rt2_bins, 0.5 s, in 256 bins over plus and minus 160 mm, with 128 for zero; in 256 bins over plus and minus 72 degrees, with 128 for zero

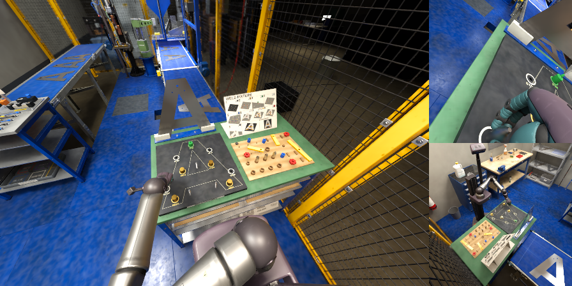R 432 278 51, 0 0 -100, 100 -9 0, 11, tips 14 36 123, 23 61 125, 5 61 125, -10 43 56, -22 42 51. Base. Camera 18 133 757, 66 -20 -72, -29 -96 0

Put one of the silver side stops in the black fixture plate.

0 128 128 126 128 128 128 255 127 125 130 128 129 128 128 129 129 128 128 128 128 128 128 128 128 128
